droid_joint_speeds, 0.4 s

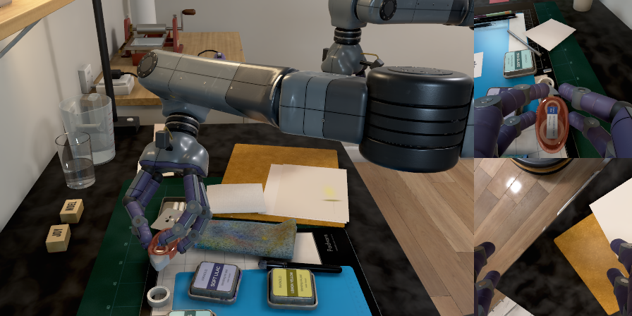R joints 91 19 -84 94 92 -96 -14, 613 68 851, 0 0 -100, 0 100 0, 151, tips 22 -87 176, 22 87 176, -22 87 176, -22 -87 176. L joints 99 59 -107 63 -123 111 27, 586 648 822, -40 63 -67, 86 51 -2, 11, tips 22 16 173, 22 -14 172, -22 -31 175, -22 30 176. Torso joints 447. Camera 113 980 1267, 60 -65 -47, -74 -68 0

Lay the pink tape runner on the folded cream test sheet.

[0.00, 0.00, 0.00, 0.01, 0.00, 0.00, 0.00, 0.00, 0.000, 0.000, 0.000, 0.000, 0.000, 0.000, 0.000, 0.000, 0.000, 0.000, 0.000, 0.000, 0.09, 0.02, 0.01, 0.15, -0.05, 0.03, -0.09, 0.93, 0.000, 0.000, 0.000, 0.000, 0.004, 0.000, 0.000, 0.000, 0.000, 0.000, 0.000, 0.000, 0.000]
